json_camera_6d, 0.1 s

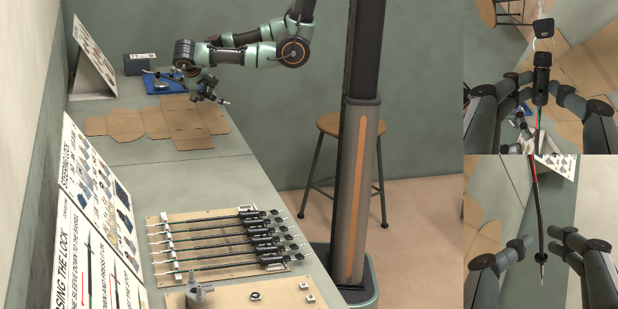R -187 -276 2098, -54 52 -66, 0 -79 -62, 16, tips 0 -17 145, 12 16 147, -12 16 147. L -89 -201 2010, 21 40 89, -51 82 -25, 15, tips 0 17 144, 12 -16 146, -12 -16 146. Base. Camera 804, 1 -91 -41
{"right": {"position": [-0.187, -0.276, 2.098], "rotation": [0.844, 0.330, -0.422, -0.002, -0.785, -0.619], "gripper": 0.016, "thumb": [0.000, -0.017, 0.145], "index": [0.012, 0.016, 0.147], "middle": [-0.012, 0.016, 0.147]}, "left": {"position": [-0.089, -0.201, 2.010], "rotation": [0.835, 0.403, -0.374, -0.510, 0.824, -0.249], "gripper": 0.015, "thumb": [0.000, 0.017, 0.144], "index": [0.012, -0.016, 0.146], "middle": [-0.012, -0.016, 0.146]}, "base": [0.000, 0.000, 0.000]}

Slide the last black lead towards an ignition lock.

{"right": {"position": [-0.195, -0.268, 2.086], "rotation": [0.841, 0.335, -0.424, 0.000, -0.784, -0.620], "gripper": 0.016, "thumb": [0.000, -0.017, 0.146], "index": [0.012, 0.016, 0.147], "middle": [-0.012, 0.016, 0.146]}, "left": {"position": [-0.089, -0.201, 2.009], "rotation": [0.835, 0.403, -0.374, -0.509, 0.824, -0.250], "gripper": 0.001, "thumb": [0.000, -0.005, 0.134], "index": [0.012, 0.003, 0.138], "middle": [-0.012, 0.002, 0.138]}, "base": [0.000, 0.000, 0.000]}
